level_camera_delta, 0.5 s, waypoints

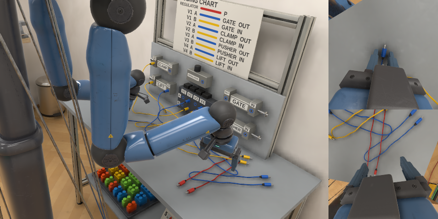R 226 573 734, 17 94 30, 86 0 -50, 94. L -161 686 1152, -34 94 -1, -4 0 100, 30. Base. Camera 702, 4 48 88, 100 -8 0

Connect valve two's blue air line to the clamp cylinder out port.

R500500500 L500501500500500500471 B500500500
